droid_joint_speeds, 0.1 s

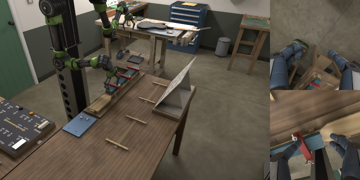R joints -8 -9 115 36 -89 118, 415 -109 985, 0 -1 -100, -26 -97 1, 76, tips 0 -45 145, 12 48 146, -12 48 147. L joints 98 19 110 39 -108 131, 79 700 1148, 0 0 -100, 87 50 0, 71, tips 0 45 145, 12 -43 146, -12 -44 146. Torso joints 782. Base. Camera 1129 -1088 1787, -39 72 -57, 88 48 2

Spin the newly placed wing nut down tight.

[-0.08, 0.05, -0.05, -0.03, 0.04, 0.07, 0.35, 0.000, 0.000, 0.000, 0.000, 0.000, 0.000, 0.000, 0.000, 0.000, 0.00, 0.00, 0.00, 0.00, 0.00, 0.00, 0.43, 0.000, 0.000, 0.000, 0.000, 0.000, 0.000, 0.000, 0.000, 0.000, 0.000, 0.000, 0.000, 0.00]
